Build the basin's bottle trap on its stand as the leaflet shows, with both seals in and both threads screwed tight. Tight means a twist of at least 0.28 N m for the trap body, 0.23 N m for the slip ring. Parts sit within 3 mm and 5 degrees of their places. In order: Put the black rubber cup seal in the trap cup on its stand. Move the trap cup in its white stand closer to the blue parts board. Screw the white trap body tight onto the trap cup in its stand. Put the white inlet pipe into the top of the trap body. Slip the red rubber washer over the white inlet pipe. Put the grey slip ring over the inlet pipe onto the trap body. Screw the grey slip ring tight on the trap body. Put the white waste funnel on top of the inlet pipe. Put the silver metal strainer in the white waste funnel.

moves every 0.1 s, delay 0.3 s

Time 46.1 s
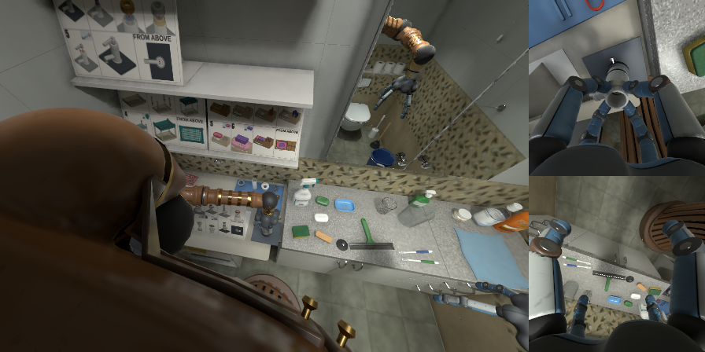C554 R653660235500600500416500555195t500390679i609500679m500609679r391500679e634591133 L502744341497600500597503525035t500528677i527500676m500473677r473500676e404644333 E533554

Lt500501500i501500500m500499500r499500500
Lt500501500i501500500m500499500r499500500
L499500499t500502500i501500500m500499500r499501500
Lt500502500i502500500m500499500r499501500
L499500499499497499500t500503500i503501500m500498499r497501500
L498499499500489498500m500498499
L498499499501479498500r499500500
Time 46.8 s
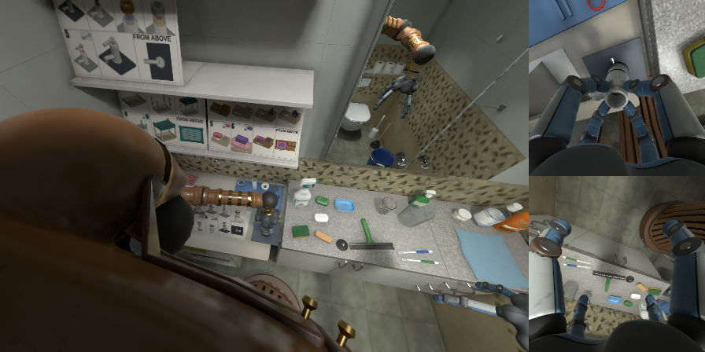C554 R653660235500600500416500555195t500390679i609500679m500609679r391500679e634591133 L502744341497600500596503526041t500531677i530500677m500470678r470500677e404644333 E533554

L498499499501467499500t500501500i501500500m500497500r499500500
L499499499500456499500t500502501i502499501m500496501r498500501
L499499500500450499500t500503501i503499501r496500501
L499499499500447500500m500497501r496500501
L500500499500446501500i502500501r497500501
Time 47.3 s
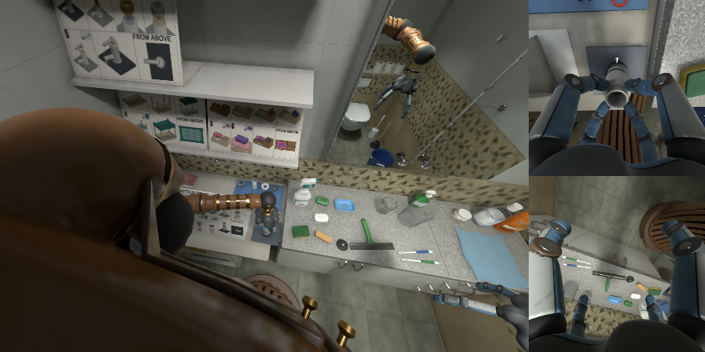C554 R653660235500600500416500555195t500390679i609500679m500609679r391500679e634591133 L502744341500600500579500562047t500533678i533501677m500467678r468500677e403649323 E533554

L500500500500446501500i502500501
L499500500500446501500t500501500
L499499499500446501500
L499499500501447501500
L499500500500447501500
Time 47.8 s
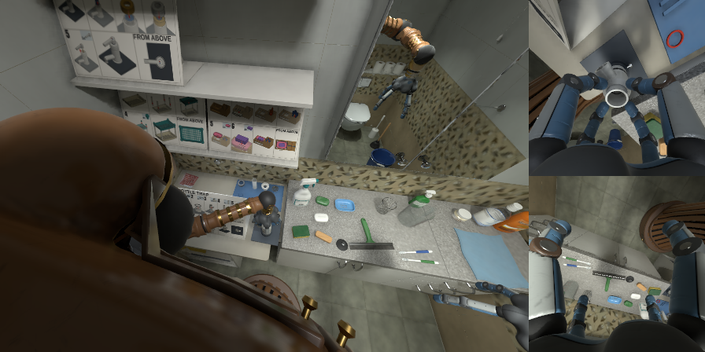C554 R653660236500600500416500555195t500390679i609500679m500609679r391500679e634591133 L503743341501600499489501599053t500536679i536500679m500464679r464500678e408662298 E533554

L499500500500446501500
L498500500500446501500e516507481
L498500500500446500500
L499500500500447500500
L499499500500448500500
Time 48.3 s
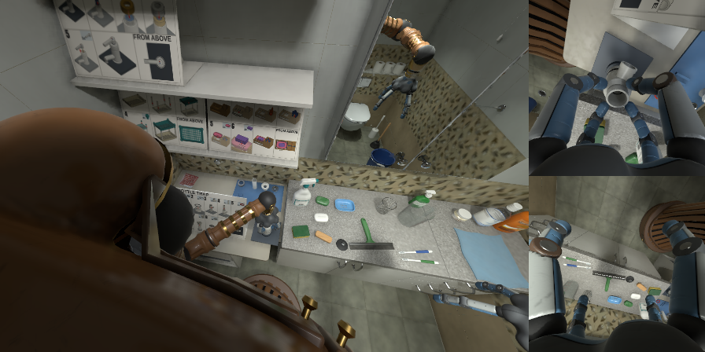C554 R653660236500600500416500555195t500390679i609500679m500609679r391500679e634591133 L503743341500600500409500542054t500537678i536500679m500464679r464500679e418669280 E533554

L499499499500448500500
L499500499499448500500e512503490
L498500499499449500500
L498500500500449500500
L499500501500449500500
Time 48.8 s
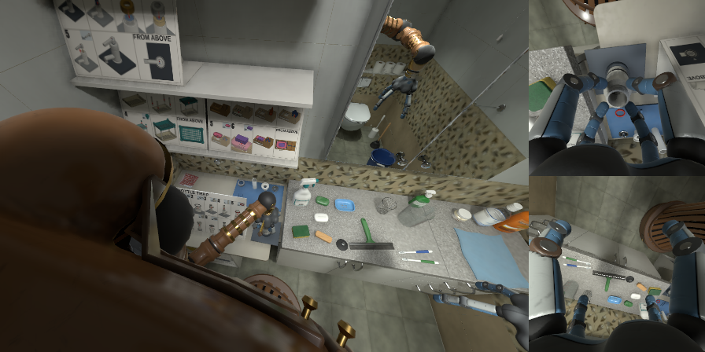C554 R653660236500600500416500555195t500390679i609500679m500609679r391500679e634591133 L502743341501600500416501446054t500537678i537500679m500464679r464500679e425671271 E533554

L499500500500450500500
L498500500500453500500
L498499500500463500500e505500497
L499499499500475500500
L499500499500487500500
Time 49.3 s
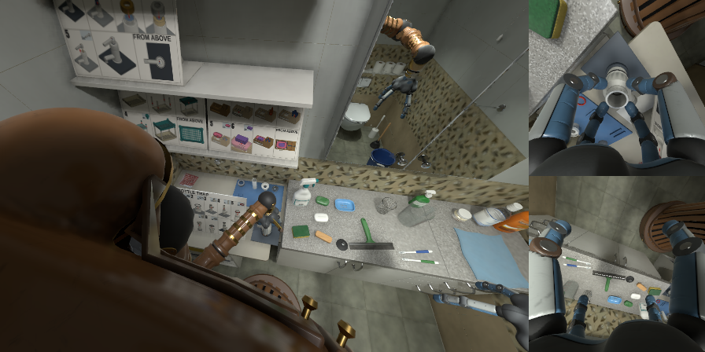C554 R653660236500600500416500555195t500390679i609500679m500609679r391500679e634591133 L502743342500600500497500400054t500537678i537500679m500464679r464500679e431673265 E533554

hold
hold
Lt500499500i498500500m500502500r501500500
Lt500493500i492500500m500507500r507500500
Lt500489500i488500500m500512500r511500500
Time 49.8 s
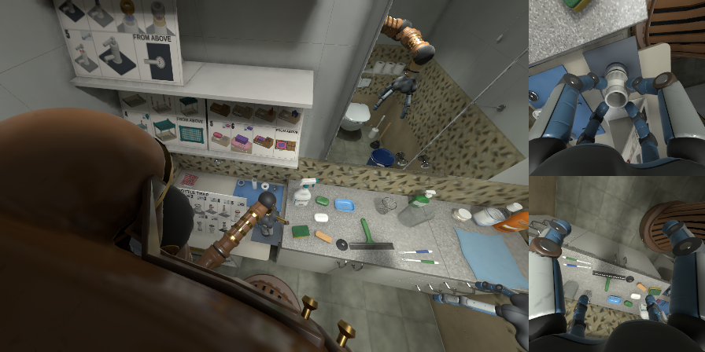C554 R653660236500600500416500555195t500390679i609500679m500609679r391500679e634591133 L502744341500600500529500404054t500537678i537500679m500464679r464500679e433673264 E533554

Lt500489500r511500500
Lt500495498i491500496m500509496r509500496
Lt500487491i477500486m500524486r522500487
L499500500500501500500t500477484i464500475m500536475r534500476
L499499500500507500500t500476485i463500475m500537475r535499476
L498498499500517499500i463500475m501537475r536499476
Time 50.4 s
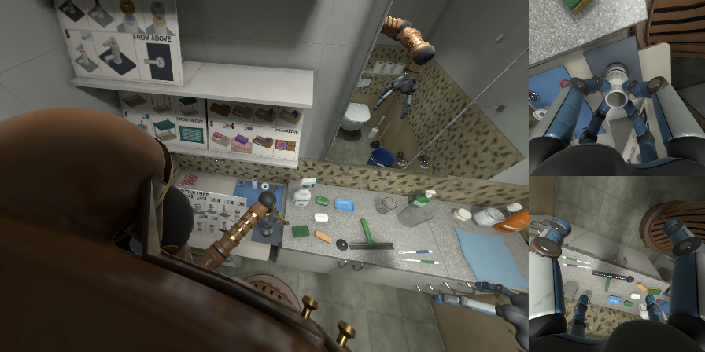C554 R653660236500600500416500555195t500390679i609500679m500609679r391500679e634591134 L502743342500600500528500404038t500528679i529500680m500471680r471500680e432673264 E533554

L498498499500530499500t500476485i463499474r537499475
L499498499500541500500i462499474
L499498499500547500500
L499498499500549500500e492499511
L499498499500550500500
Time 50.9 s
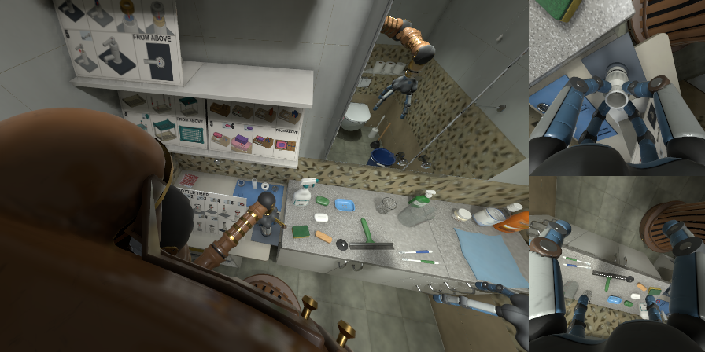C554 R653660236500600500416500555195t500390679i609500679m500609679r391500679e634591133 L502744341501600500503500400035t500527677i527500678m500472678r473500677e431672264 E533554

L499498499500551500500
L499498500500552500500
L499498500500552500500e490498515
L499499499500553500500
L499499499500553500500
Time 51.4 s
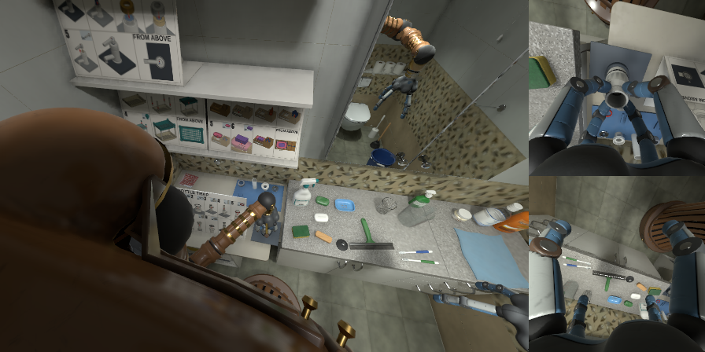C554 R653660236500600500416500555195t500390679i609500679m500609679r391500679e634591133 L502744341501600500422501438035t500527677i527500678m500472678r473501677e426672269 E533554

L499499499500553500500
L499499500500553500500e486494521
L499499500500553500500
L499499500500553500500
L499499499500553499500e482490528
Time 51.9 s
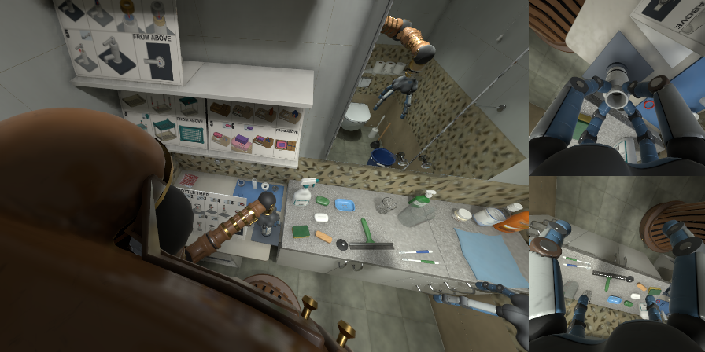C554 R653660236500600500416500555195t500390679i609500679m500609679r391500679e634591133 L502744341500600500405500532035t500527677i527500678m500472678r473501677e420670277 E533554

L499499499500553499500
L499499500500553499500
L499499500500553499500
L499499500500553499500
L499499499500553499500e484476548
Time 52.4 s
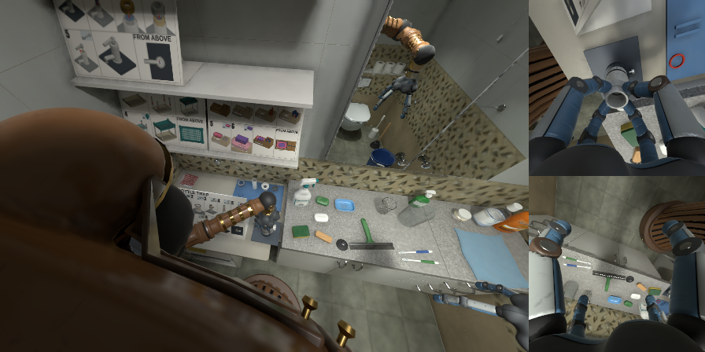C554 R653660236500600500416500555195t500390679i609500679m500609679r391500679e634591133 L502744341500600500477500597035t500527677i527500678m500472678r473501677e411665292 E533554

L498499499500551499500
L498499499500548499500
L499499499499538499500
L499498499499527499500
L499498499500515498500
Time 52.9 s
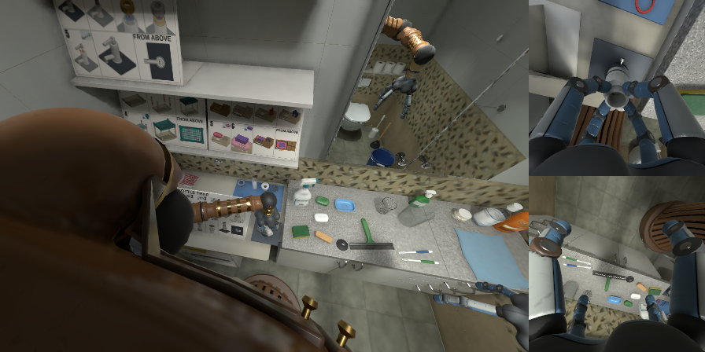C554 R653660235500600500416500555195t500390679i609500679m500609679r391500679e634591133 L502744341499600500576500565035t500527677i527500678m500472678r473501677e403651321 E533554

hold
hold
L499498499499500500500
hold
Lt500478488i465499478m500534478r533499479
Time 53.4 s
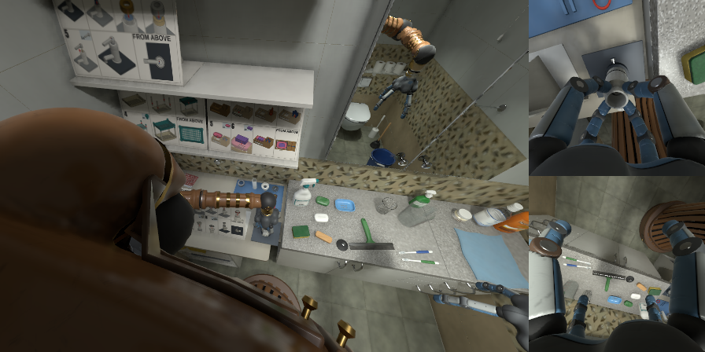C554 R653660235500600500416500555195t500390679i609500679m500609679r391500679e634591132 L502744341500600500594500535035t500527677i527500678m500473678r473501677e403646328 E533554

Lt500490495i483499492m500517492r516500492
L499498499500499499500t500501500i500500501m500501500r500500501
Lt500501500i501500500m500499500r499500500
Lt500501499i501500499m500499499r499500499
Lt500501499i501500499m500499499r498500499
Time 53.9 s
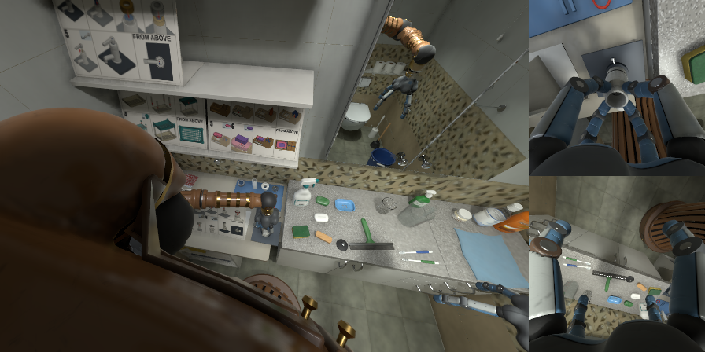C554 R653660235500600500416500555195t500390679i609500679m500609679r391500679e634591133 L502744341500600500594500535036t500527677i528500678m500472678r472501678e403646328 E533554

Lt500503499i502500499m500497499r497500499
L499500500500494500500t500507501i506500500m500494500r494500501
L498500499500486500500t500505502i506500500m500494501
L498500499500473500500t500503501r496500501
L498500500500461500500t500501501
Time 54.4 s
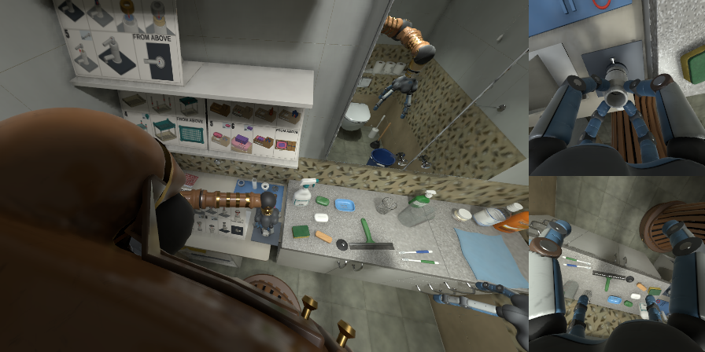C554 R653660235500600500416500555195t500390679i609500679m500609679r391500679e634591133 L502744341500600500593500536043t500531677i532501678m500468678r469501677e403646328 E533554

L499500500500453500500
L499499499500449500500r499499500
L499500499500447501500t500501500
L499500500500447501500
L499500500500447501500
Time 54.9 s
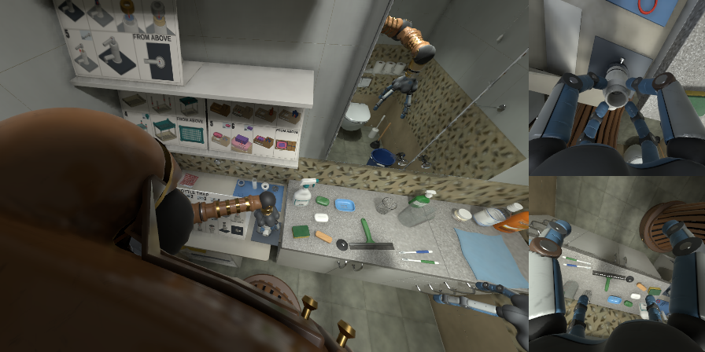C554 R653660235500600500416500555195t500390679i609500679m500609679r391500679e634591133 L503744341501600499551500586053t500536679i537501678m500463679r464501678e404655312 E533554

L499500500501447501500
L499500500501447501500
L499499500500447501500
L498499500500447500500
L498500500500447500500e516506480
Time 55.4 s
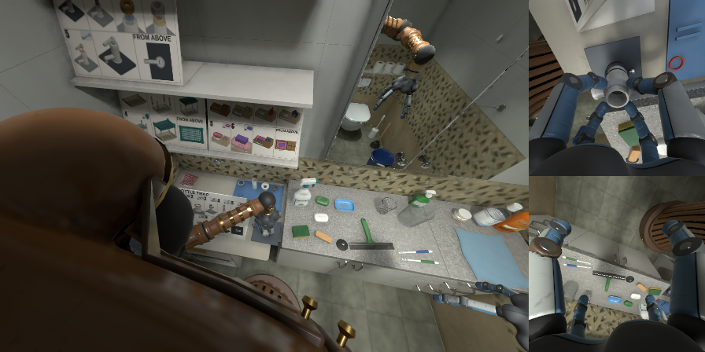C554 R653660236500600500416500555195t500390679i609500679m500609679r391500679e634591133 L503744341501600500454500589054t500537679i537501679m500463679r464500678e412666289 E533554

L498500499499447501500
L499500500499447501500
L499500500500448500500
L499499500500449500500
L499499500500449500500e510503491
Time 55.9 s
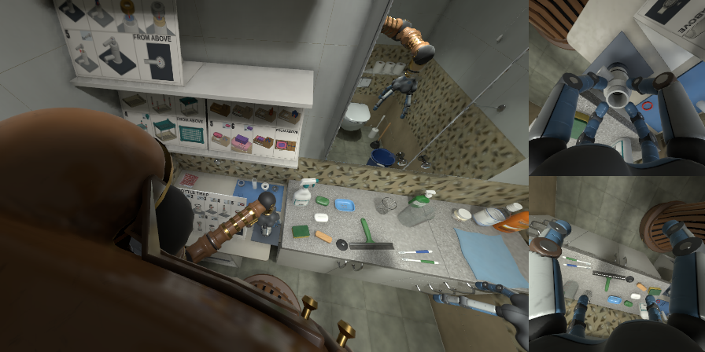C554 R653660236500600500416500555195t500390679i609500679m500609679r391500679e634591133 L502744341500600500400500507054t500537679i537500678m500463679r464500678e421670276 E533554

L499500500500449500500
L499500499500450500500
L498500500500450500500
L498500500499449500500
L498500500499449500500
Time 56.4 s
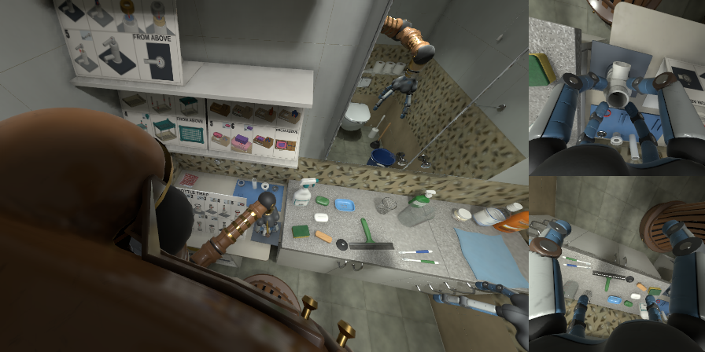C554 R653660236500600500416500555195t500390679i609500679m500609679r391500679e634591133 L502744341500600500446500416054t500537679i537501678m500463679r464500678e428672267 E533554

L499499500500450500500
L499499500500452500500e506500496
L499500500500457500500
L499500500500468500500
L498500500500480500500
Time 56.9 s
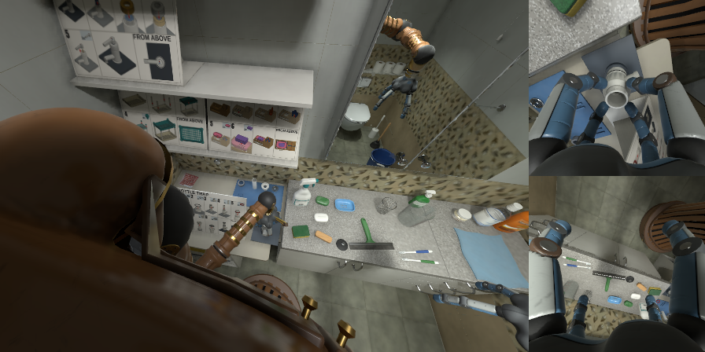C554 R653660236500600500416500555195t500390679i609500679m500609679r391500679e634591134 L502744342500600500537500407054t500537679i537500678m500463679r464500678e433673263 E533554

L499500499500491500500
hold
hold
Lt500499500i499499500m500502500r501500500
Lt500493500i494499500m500507500r506500500
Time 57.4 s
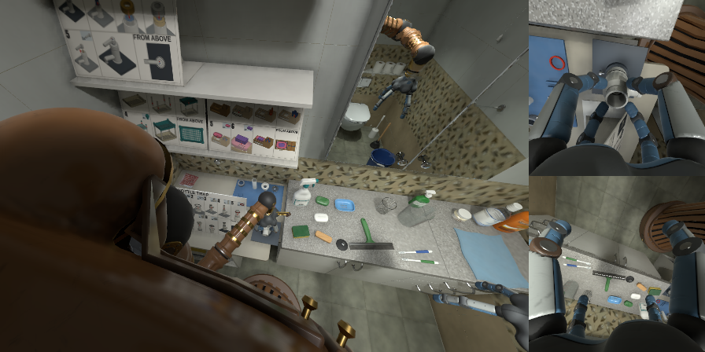C554 R653660236500600500416500555195t500390679i609500679m500609679r391500679e634591134 L502744342500600500566500425054t500537679i537501679m500463679r464500678e435673262 E533554

Lt500489500i489500500m500512500r511500500
Lt500489500i489500500m500511500r511500500
Lt500496498i493500497m500508496r507500497
Lt500487492i481500489m500522487r520500488
Lt500478485i468500478m500535476r533500478
L499499500500507499500t500477486i467500479m500535477r533500479
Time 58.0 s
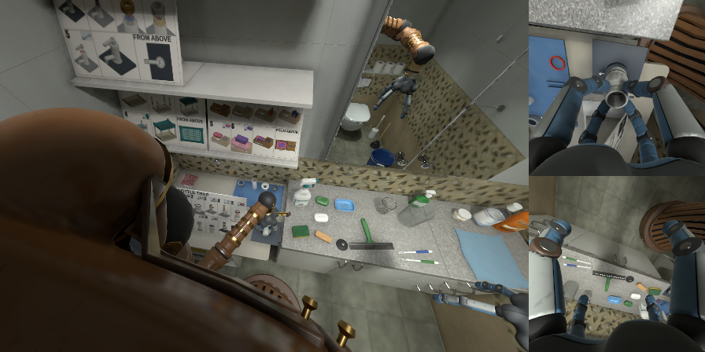C554 R653660236500600500416500555195t500390679i609500679m500609679r391500679e634591134 L502744342500600500566500425039t500528680i529500680m500470680r471500680e435673262 E533554

L499499500500516499500t500475484i464499476m499538474r536500476
L499498499500528500500
L499499499500539500500
L499498499500546499500m498538474
L499498499499549499500
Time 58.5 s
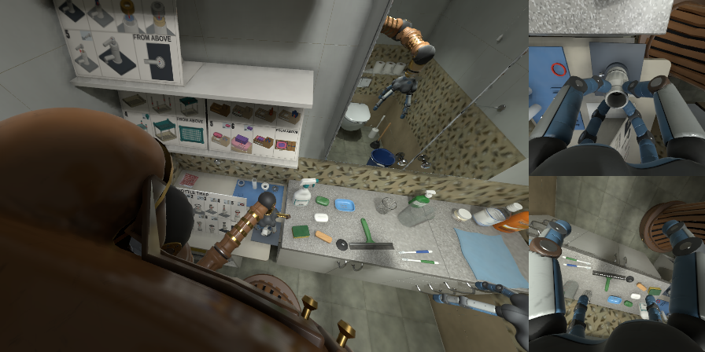C554 R653660236500600500416500555195t500390679i609500679m500609679r391500679e634591133 L502745342500600500553500415036t500527677i528501677m501472678r472499677e434673262 E533554

L499498499499550500500e492500511
L499498499499550500500
L499498499499550500500
L499498499499550500500
L499498499499551500500e490498512
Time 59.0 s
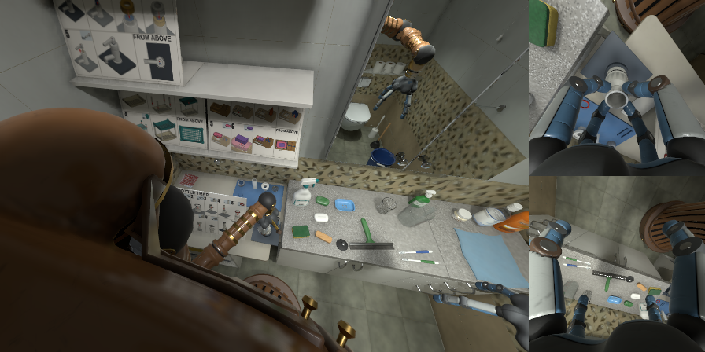C554 R653660236500600500416500555195t500390679i609500679m500609679r391500679e634591133 L502744341500600501467501406036t500527677i528500677m501472678r472499677e430672266 E533554

L499498499500552500500
L499498499500552500500
L499498499499552500500
L499498499499552500500e490497518
L499498499500552500500
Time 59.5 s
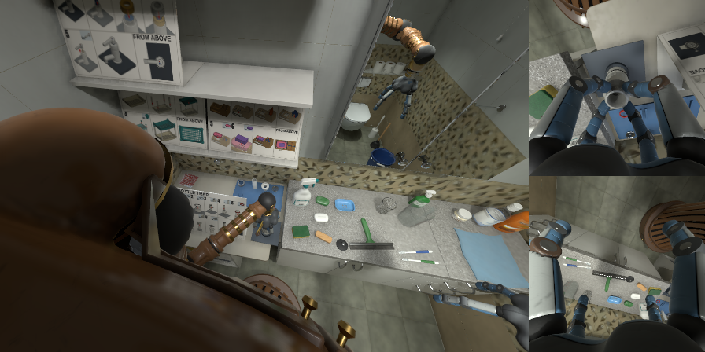C554 R653660236500600500416500555195t500390679i609500679m500609679r391500679e634591133 L502745341500600501404501474036t500527677i528500677m501472678r472499677e424671271 E533554

L499498500500553500500
L499498500500553500500
L499498499500551500500e485492526
L499499499500548500500
L498498500500540500500t500476486i465498477m497538474r536501476
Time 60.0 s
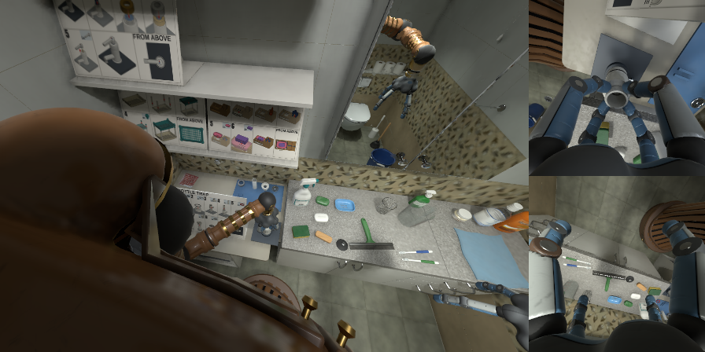C554 R653660236500600500416500555195t500390679i609500679m500609679r391500679e634591133 L502745341500600500425500567035t500527677i528500677m501472678r473499677e418669280 E533554

L498498500500529499500
L499498499500517499500
L499498499501507500500
hold
L499498499500500499500
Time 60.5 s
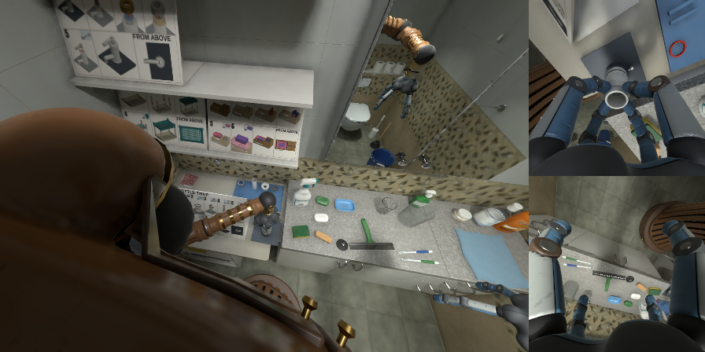C554 R653660235500600500416500555195t500390679i609500679m500609679r391500679e634591133 L502745341500600499489501599036t500527677i528500677m500472678r472500677e411665292 E533554

hold
hold
Lt500487493i481499490m499521489r520500489
Lt500499500i499500500m500501500r501500500
Lt500501500i501500500m500499500r499500500
Lt500501500i501500500m500499500r499500500
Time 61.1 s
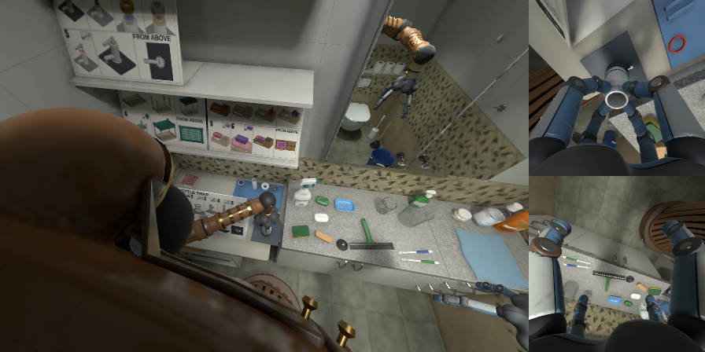C554 R653660235500600500416500555195t500390679i609500679m500609679r391500679e634591133 L502745341500600500493500600036t500527677i528500677m500472678r472500677e410664294 E533554

L499499500t500501499i501500499m500499499r499500499
Lt500502499i502500499m500498499r498500499
L498500500500499500500t500505500i505500500m500494500r495500500
L498500500500498500500t500506501i506500501r494500501
L498500500500497500500t500504501i504500501
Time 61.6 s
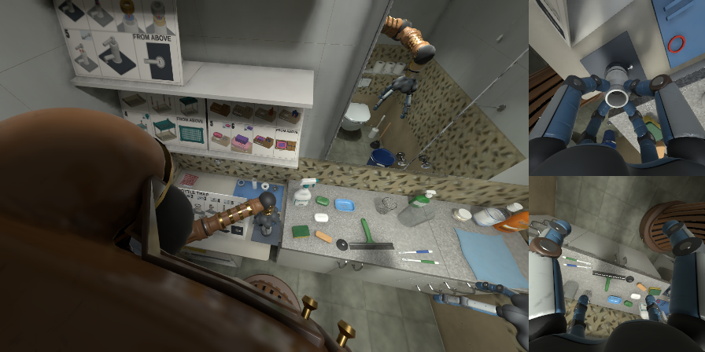C554 R653660236500600500416500555195t500390679i609500679m500609679r391500679e634591133 L503744341500600500492500600041t500531678i531500678m500470678r470500678e410664294 E533554

L498499500500497500500m500498501
hold
Lr499500501
hold
hold
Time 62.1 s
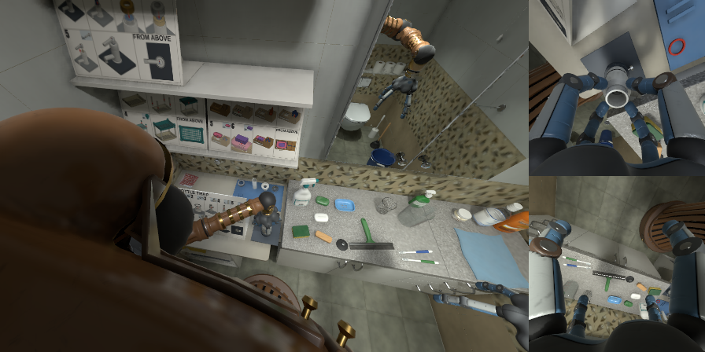C554 R653660236500600500416500555195t500390679i609500679m500609679r391500679e634591133 L502744341500600500488500599053t500536678i536500678m500464679r464500678e410664293 E533554

L499500499t500495501i496500501m500506500r505500500
Lt500490501i490500501m500512500r511500500
Lt500488500i488500500m500512500r512500500
Lt500495498i493500497m500507497r507500497
Lt500488492i483500490m500517489r517500490
Lt500479487i471500482m500529481r529500482
L499499500500504500500t500475485i466500478m500535477r535500478
L499498499500512500500t500474484i464500476m500537476r537500476
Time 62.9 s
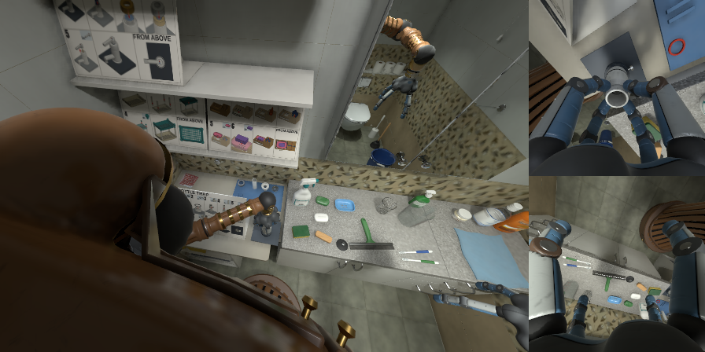C554 R653660236500600500416500555195t500390679i609500679m500609679r391500679e634591133 L502744341500600500488500599038t500529680i529500680m500472680r471500680e410664293 E533554

L499498499500523500500t500473484i463500475m499537475r537501475
L499498500500535499500m499537475
L498498500500540499500e487484534
L499498500500536499500
L499498500500529499500
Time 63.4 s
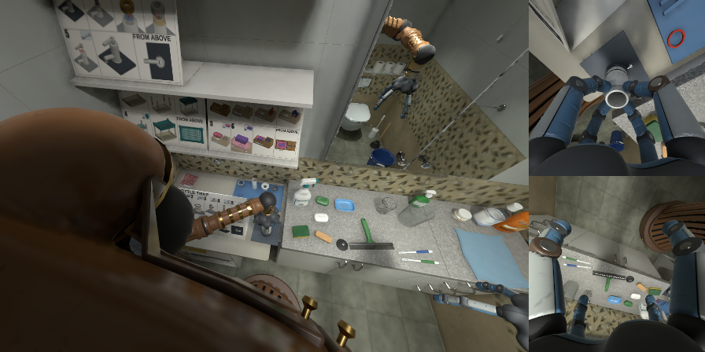C554 R653660236500600500416500555195t500390679i609500679m500609679r391500679e634591133 L502745341500600500507500600035t500528678i528501678m501473678r473500678e409663297 E533554

L499498500500523499500
L499498500500519499500
L499498500500516499500
L499498500500514499500
L499498499500511499500
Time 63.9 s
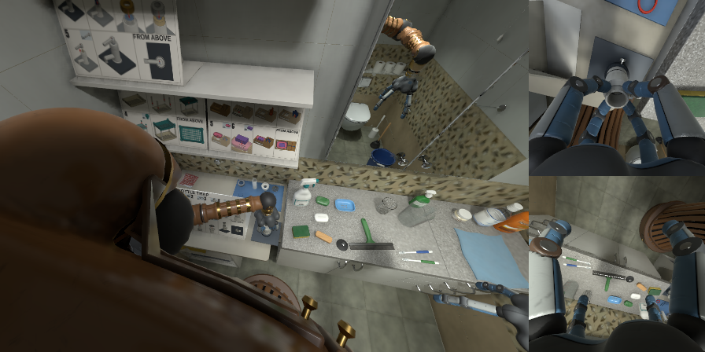C554 R653660235500600500416500555195t500390679i609500679m500609679r391500679e635591133 L502745341500600500563500577035t500528678i528500678m501473678r473500678e404656312 E533554

L499498499500508499500
L500499499501506499500
L499500499500498500500i464503476m503538475r538498474
hold
hold
